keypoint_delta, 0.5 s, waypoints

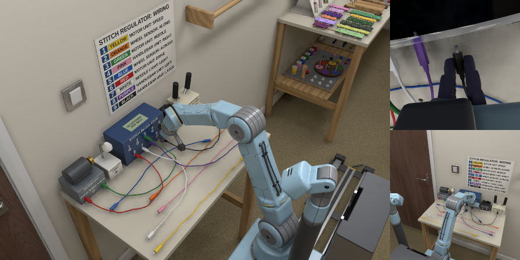R -142 1055 1101, -35 90 26, 59 0 81, 12. Base. Camera 1939, 0 67 74, 100 1 0

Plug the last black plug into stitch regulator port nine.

R496498503506500510493500491 B500500500
